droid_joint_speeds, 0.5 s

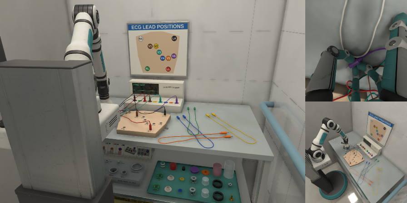R joints -17 43 111 0 25 43, 523 140 -1, 1 0 -100, 90 -44 1, 10, tips 0 -20 132, 112 -36 130, 6 6 132, -7 7 132, -111 -36 131. Torso joints 753. Base. Camera -583 -430 570, 91 22 -35, 23 -97 -3

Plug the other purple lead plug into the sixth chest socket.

[0.00, 0.00, 0.00, 0.00, 0.00, 0.00, 1.00, 0.000, 0.026, -0.016, -0.022, 0.006, 0.018, -0.008, -0.013, -0.017, 0.014, -0.019, -0.017, 0.017, 0.006, 0.015, 0.000, 0.000, 0.000, 0.000]
